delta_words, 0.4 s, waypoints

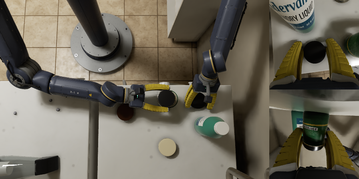R 131 865 72, 99 14 -7, 7 0 100, 69. L 274 918 51, -5 79 -61, -100 0 7, 72. Camera 934, 0 99 13, 100 0 0

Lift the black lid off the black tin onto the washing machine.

R right 2 up 2 near 1 tipaway 0 close 9 L right 0 ccw 1 close 10
